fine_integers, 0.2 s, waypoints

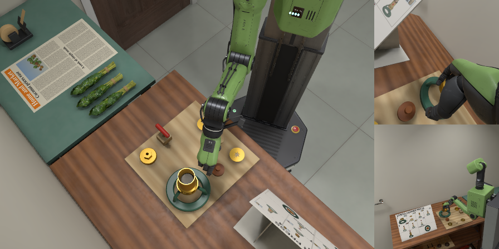R 526 -134 141, 0 0 -100, 100 7 0, 37, tips 15 11 124, 15 82 125, 6 44 74, -10 40 66. Camera 912 -24 1271, -39 -19 -90, -36 93 -4
52621,-13424,14119,-21381,-23001,80,3685,1472,1098,12409,1509,8180,12538,617,4386,7409,-982,4010,6585

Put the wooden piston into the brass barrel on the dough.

51049,-12174,10010,-21136,-23267,19,3681,1469,1107,12410,1512,8196,12539,619,4389,7362,-984,4009,6594
